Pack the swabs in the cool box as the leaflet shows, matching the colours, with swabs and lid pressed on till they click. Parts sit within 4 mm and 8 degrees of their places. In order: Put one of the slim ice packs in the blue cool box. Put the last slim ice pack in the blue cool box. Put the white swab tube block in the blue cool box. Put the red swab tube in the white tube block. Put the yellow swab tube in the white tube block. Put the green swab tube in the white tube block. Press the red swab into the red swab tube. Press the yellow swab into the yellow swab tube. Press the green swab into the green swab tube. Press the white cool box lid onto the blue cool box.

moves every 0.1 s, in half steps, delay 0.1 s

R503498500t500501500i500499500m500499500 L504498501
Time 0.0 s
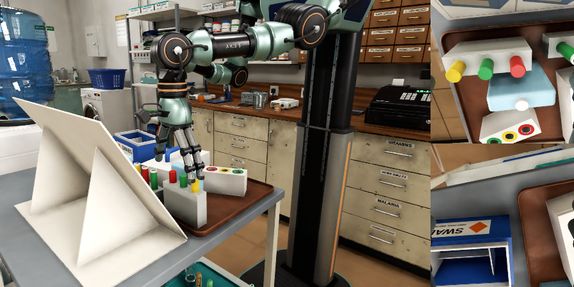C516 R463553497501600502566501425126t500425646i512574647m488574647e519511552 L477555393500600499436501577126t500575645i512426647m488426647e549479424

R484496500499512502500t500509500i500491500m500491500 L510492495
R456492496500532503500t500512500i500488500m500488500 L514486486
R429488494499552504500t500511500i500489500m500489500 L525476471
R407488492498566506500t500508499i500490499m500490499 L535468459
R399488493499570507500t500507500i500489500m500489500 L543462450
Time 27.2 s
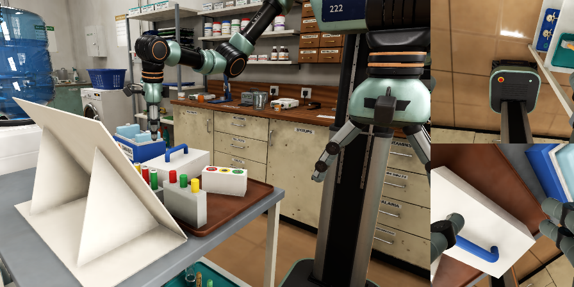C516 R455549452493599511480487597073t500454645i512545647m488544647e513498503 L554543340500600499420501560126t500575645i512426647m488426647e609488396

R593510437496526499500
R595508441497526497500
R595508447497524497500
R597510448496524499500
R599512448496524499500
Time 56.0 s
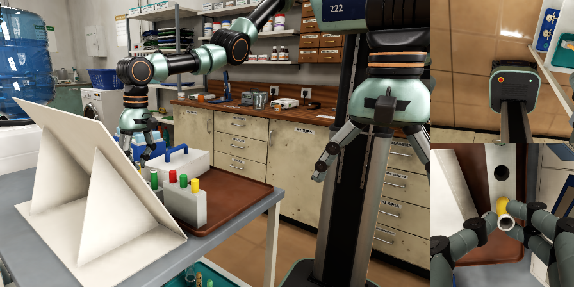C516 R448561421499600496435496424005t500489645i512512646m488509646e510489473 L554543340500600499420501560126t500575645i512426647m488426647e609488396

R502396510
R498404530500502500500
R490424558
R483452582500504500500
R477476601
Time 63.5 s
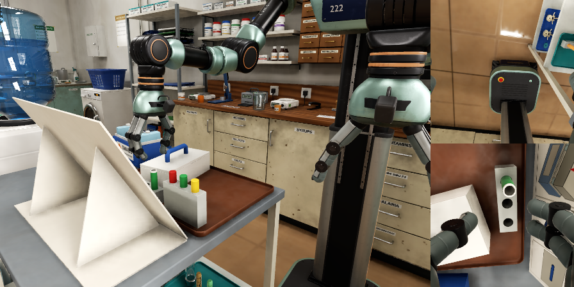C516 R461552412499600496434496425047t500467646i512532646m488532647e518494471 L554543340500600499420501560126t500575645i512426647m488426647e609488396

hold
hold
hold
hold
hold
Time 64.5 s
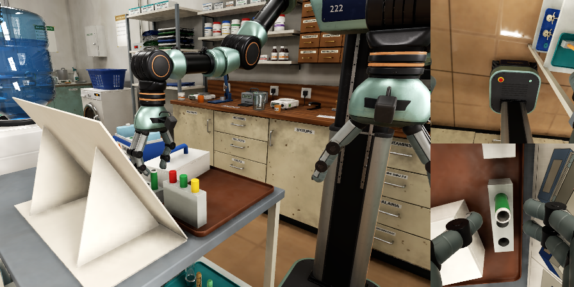C516 R461561409499600496435496424038t500473646i512527646m488527647e518492467 L554543340500600499420501560126t500575645i512426647m488426647e609488396

Ri500496500m500496500
Rt500504499m500497499
Rt500504500i500497501m500496500
Rt500506500i500496500m500495500
Ri500495500
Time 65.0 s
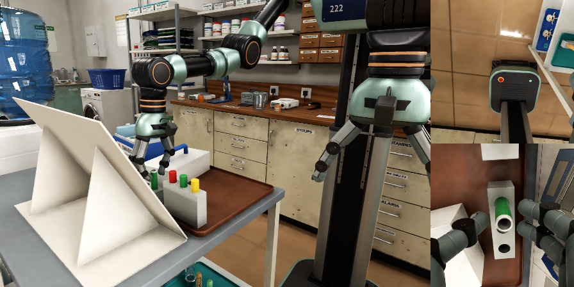C516 R461564409499600496435496424026t500479645i512523647m488521646e518491467 L554543340500600499420501560126t500575645i512426647m488426647e609488396

Rt500505500i500494500m500495500
Rt500506500i500495500m500495500
Ri500495500m500495500
Rt500504500i500495500m500495500
Ri500495500m500495500
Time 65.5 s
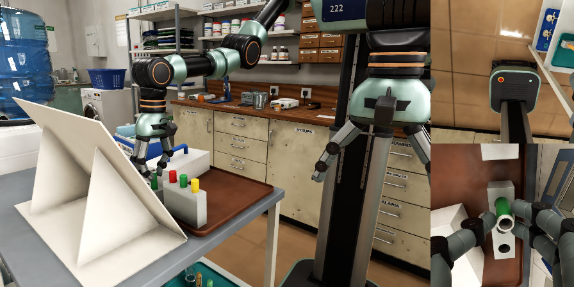C516 R461564409499600496435496424011t500487646i512516647m488515647e518491467 L554543340500600499420501560126t500575645i512426647m488426647e609488396

Rt500502499i500499499m500499499
Rt500506497i500497498m500497498
Rt500509496i500496498m500496498
Ri500495498m500495498
R503496500i500494498
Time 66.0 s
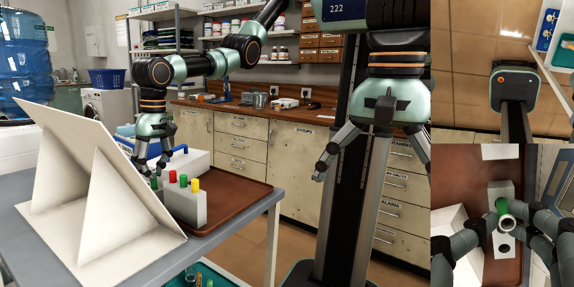C516 R461564409499600496435496424006t500489645i512513646m488512646e518491467 L554543340500600499420501560126t500575645i512426647m488426647e609488396

Ri500493498
hold
R502492501
R502466501
R500436503
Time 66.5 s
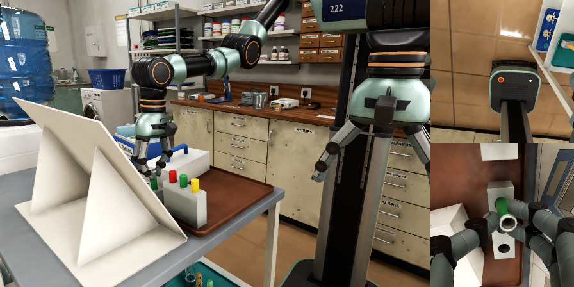C516 R461563409499600496435496424005t500490645i512513646m488511646e518491467 L554543340500600499420501560126t500575645i512426647m488426647e609488396

R502410501
R500398506
R494404529
R485418558500502500500
R471450586501504498500
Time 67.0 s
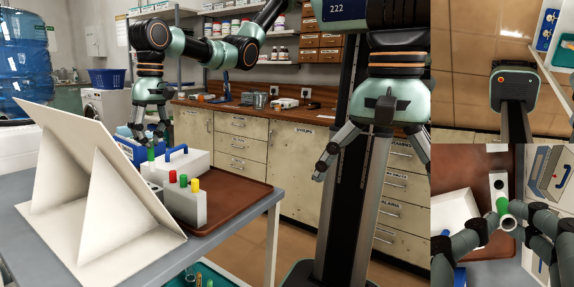C516 R460542411498600496435496424005t500490645i512513646m488511646e517492471 L554543340500600499420501560126t500575645i512426647m488426647e609488396

R463478599501504498500
R462492607
R463492608500504500500
R465492606500504500500
R464490604500504500500
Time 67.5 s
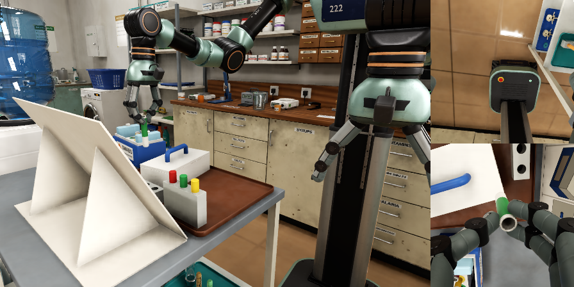C516 R451535436498600496432496426005t500490645i512513646m488511646e508493492 L553543340500600499420501560126t500575645i512426647m488426647e609488396

R463490602
R463490602500504500500
R463492602501504498500
R463492605501504498500
R462492604500504500500
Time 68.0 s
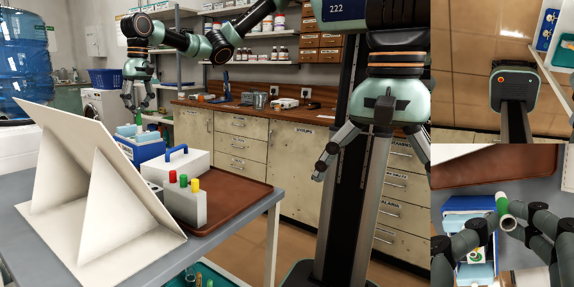C516 R440533463499600496430496429005t500490645i512513646m488511646e501485517 L554543340500600499420501560126t500575645i512426647m488426647e609488396

R463492599i500492497
R463492602500504500500
R464496604500504500500
R466512602500504500500
R469530589
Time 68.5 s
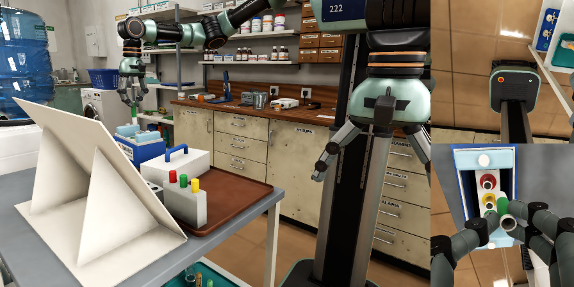C516 R429532490499600496428497431005t500490645i512513646m488511646e497471534 L554543340500600499420501560126t500575645i512426647m488426647e609488395

R481546560
R491554529
R500536506
R503512500
hold
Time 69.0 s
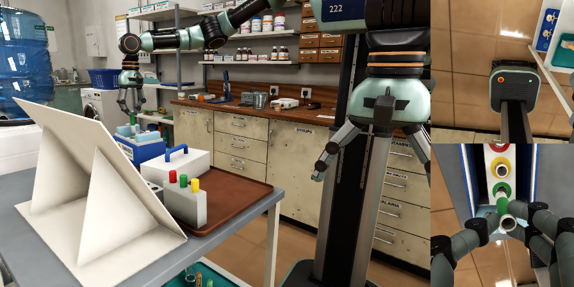C516 R423543503500600496427497432005t500490645i512513646m488511646e498472534 L553543340500600499420501560126t500575645i512426647m488426647e609488395

R506496502500502503500
hold
R504496501500500500500
hold
hold
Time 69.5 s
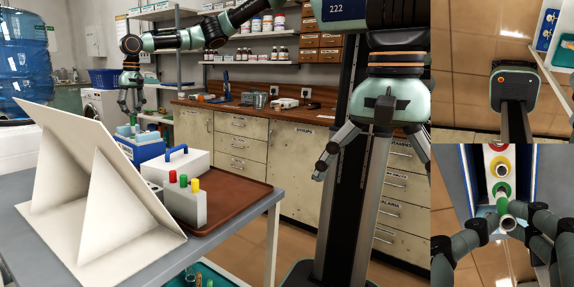C516 R423543503498600496427496432005t500490645i512513646m488511646e498472534 L554542340500600499420501560126t500575645i512426647m488426647e610488395

R504508501493500502500
R506518502489500504500
R506520505
R503514503
R503510500
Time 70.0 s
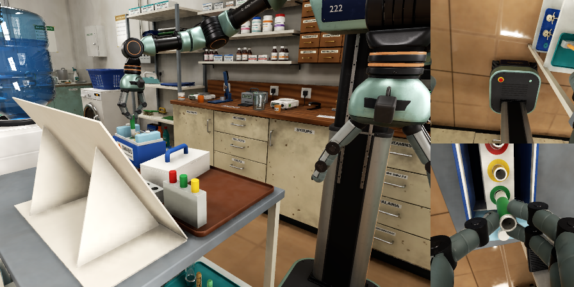C516 R423547504497600491427492432004t500490645i512513646m488511646e499472536 L554543340500600499420501560126t500575645i512426647m488426647e610488395

R503508500
hold
hold
hold
hold
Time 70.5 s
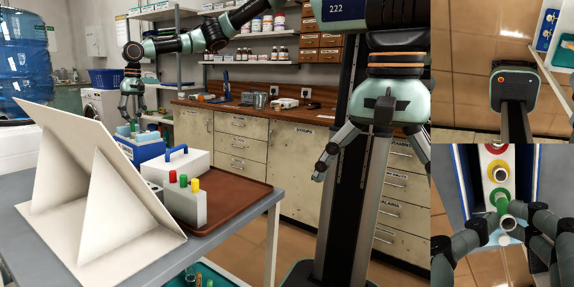C516 R423549503497600491427492432004t500490645i512513646m488511646e499474534 L554543340500600499420501560126t500575645i512426647m488426647e609488395

R503514500
R503530500
R503544500
R504544501
R504536501
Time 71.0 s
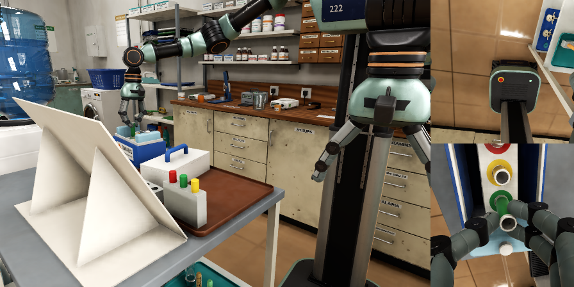C516 R423555504498600491427492432004t500490645i512513646m488510646e499477530 L554543340500600499420501560126t500575645i512426647m488426647e609488395

R504522501t500505498i500494497m500498499
R506508500t500502499i500498499m500499500
R504500501t500499500i500501500m500501500
Rt500498500i500502500m500502500
Rt500497500i500503500m500504500
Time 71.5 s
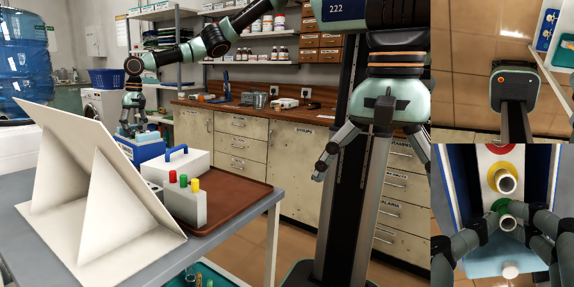C516 R423561504498600491427492432006t500489645i512514646m488511646e500480527 L554543340500600499420501560126t500575645i512426647m488426647e610488395

Rt500496500i500504500m500505500
Rt500491500i500508500m500510500
Ri500505500m500507500
Rt500494500m500505500
Rm500502501
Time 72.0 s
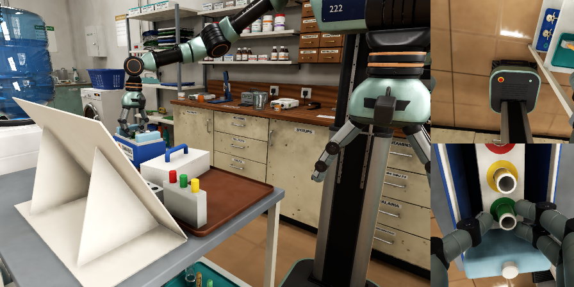C516 R423561503497600491427492432022t500481645i512521646m488519646e500480527 L554543340500600499420501560126t500575645i512426647m488426647e609488395

Rt500498501
hold
hold
R503466500
R505438494t500496500i500504500m500504500
R519430469t500489500i500511500m500511500
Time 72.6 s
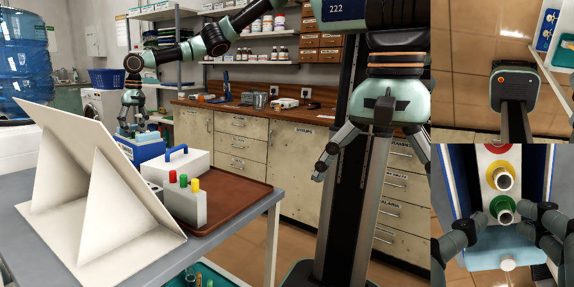C516 R423557503497600491427492432027t500478646i512521646m488521647e500479528 L553543340500600499420501560126t500575645i512426647m488426647e609488395

R535440438
R544466417500498500500
R548492407501496498500m500503500
R550504401
R550506401500498500500
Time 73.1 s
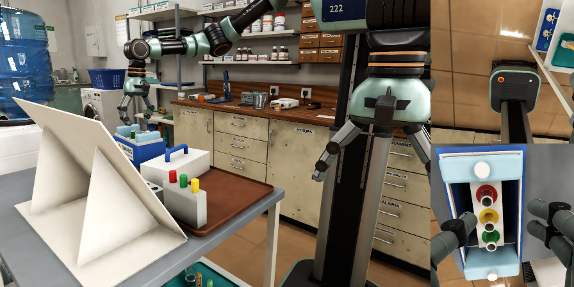C516 R432548484498600492428493431048t500467646i512532646m488532647e501479532 L554543340500600499420501560126t500575645i512426647m488426647e610488395

R550504401500498500500
R550500401501496498500
R553500398
R553500398502498501500
R551500399502498501500
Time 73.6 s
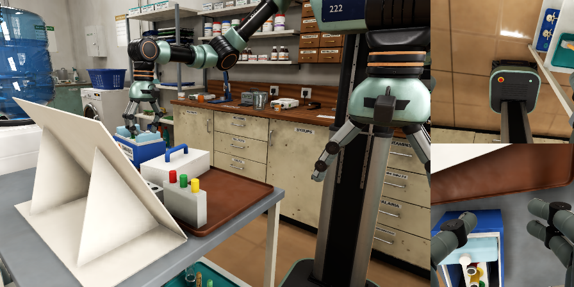C516 R445550458498600493429494430048t500467646i512532646m488532647e506491516 L554543340500600499420501560126t500575645i512426647m488426647e609488395

R553496398500496500500
R550496401501496498500
R550494401
R550492398502498501500
R549490400502498501500
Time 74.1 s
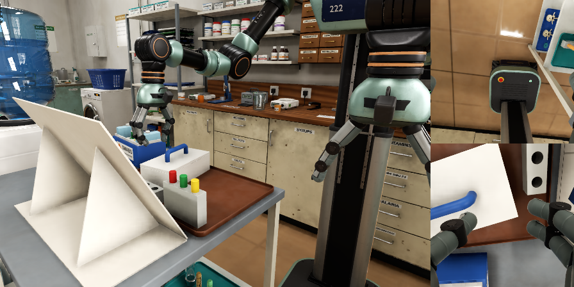C516 R458549431499600494431495428048t500467646i512532646m488532647e514499493 L554543340500600499420501560126t500575645i512426647m488426647e609488396

R550490398500498500500
R550492401500496500500
R550492404
R547492408502498501500
R536508430
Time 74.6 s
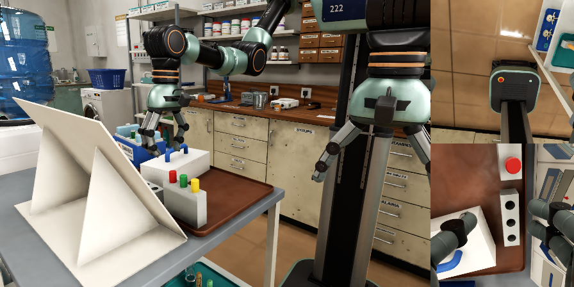C516 R471548405499600495433495426048t500467646i512532646m488532647e523497470 L554543340500600499420501560126t500575645i512426647m488426647e609488396

R525522458500498500500
R514520483
hold
hold
hold
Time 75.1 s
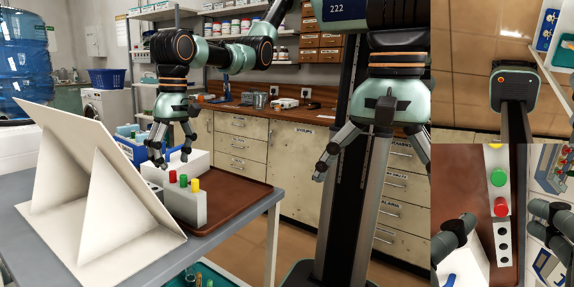C516 R475551396499600496434496425048t500467646i512532646m488532647e527493461 L554543340500600499420501560126t500575645i512426647m488426647e609488396

R502498501
hold
R502506501t500506500i500492500m500495500
R502522504i500490500
R502534507i500495500m500495500
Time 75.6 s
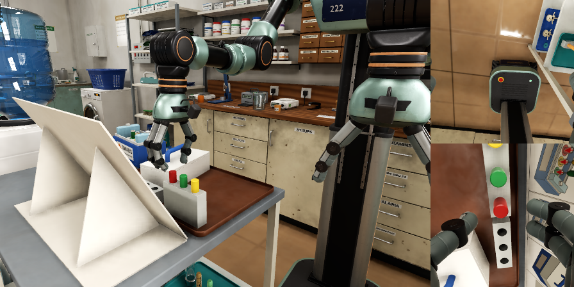C516 R475552396499600495434496425043t500469646i512529647m488530647e526493461 L554543340500600499420501560126t500575645i512426647m488426647e609488396

R504536508t500506500i500495500m500495500
R503526505m500495500
R503510503502500501500t500503499m500498500
Rt500508498i500494499m500494499
R503496500500500500500t500501500i500499500m500498500
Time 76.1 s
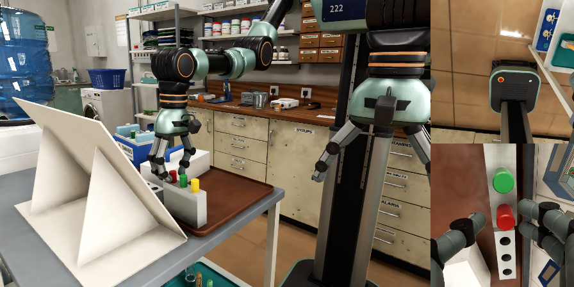C516 R475559397499600496434496425030t500476645i512522646m488524647e527493461 L554543340500600499420501560126t500575645i512426647m488426647e609488396

Rt500504500i500495500m500495500
Rt500503501m500496501
Rt500504500i500496500m500495500
Rt500504500i500495500m500495500
Rt500505500m500494500
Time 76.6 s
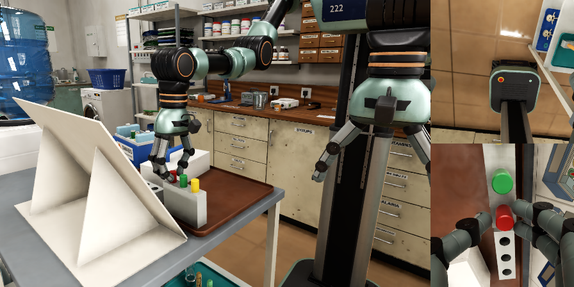C516 R475559397499600496434496425018t500482645i512517646m488518647e526493461 L554543340500600499420501560126t500575645i512426647m488426647e609488396

Ri500496500m500495500
Rt500505500i500495500m500494500
Rt500505500m500494500
Rt500499500i500501500m500497500
Rt500506497i500496498m500496498
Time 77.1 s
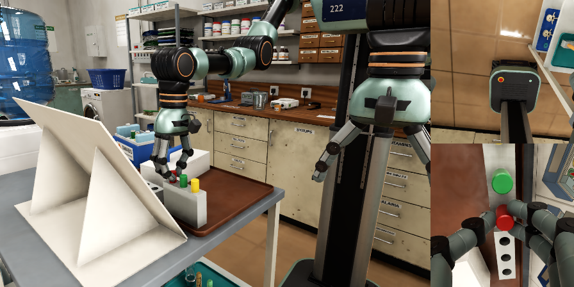C516 R475559397499600496434496425009t500486646i512513647m488512648e526493461 L554543340500600499420501560126t500575645i512426647m488426647e609488396

Rt500511494i500492496m500492495
R503498503t500514494i500490496m500491495
Rt500510496i500492497m500493497
hold
hold
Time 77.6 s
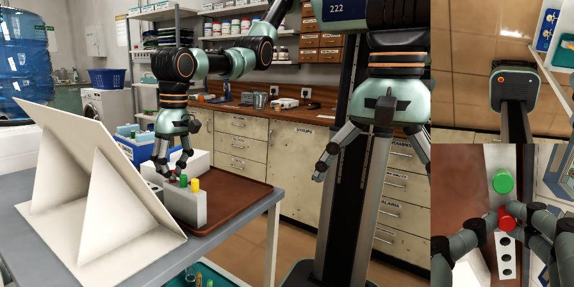C516 R475559397499600496434496425005t500489644i512511646m488510646e527493461 L554543340500600499420501560126t500575645i512426647m488426647e609488396

R503468503
R503436503
R503410503t500509496i500492497m500492497
R501404508t500511496i500491497m500491497
R486418532t500512495i500490496m500490496
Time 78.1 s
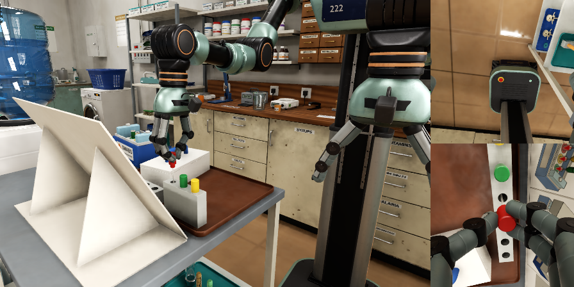C516 R476546398499600496434496425005t500489644i512511646m488510646e527494462 L554543340500600499420501560126t500575645i512426647m488426647e609488396

R471444562500502500500
R459470586t500513494i500489496m500490496
R455484596501504498500
R456492601
R460492597500502500500
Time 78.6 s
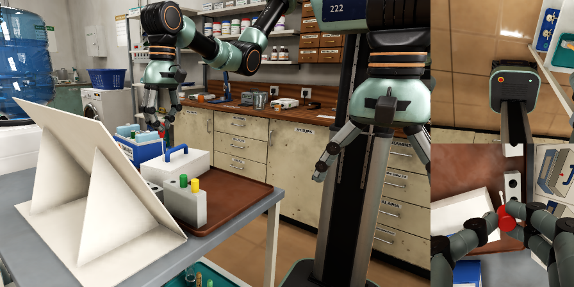C516 R466535416499600496432496427004t500489645i512511646m488510646e520496474 L554543340500600499420501560126t500575645i512426647m488426647e609488396

R460492597500502500500
R459488594500504500500
R457488597
R460488597500504500500
R460490600
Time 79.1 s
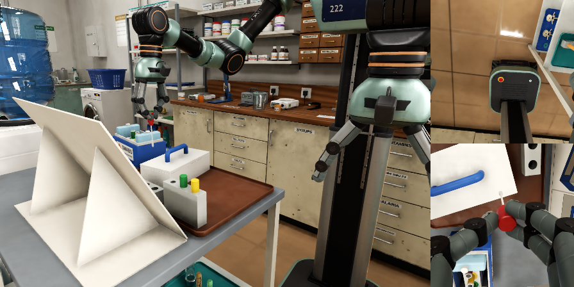C516 R454533441498600496430496428004t500489645i512511646m488510646e509495497 L554543340500600499420501560126t500575645i512426647m488426647e609488396

R463488599501502498500
R467488598500502497500
R470486598500504500500
R470486600
R470486603500504500500
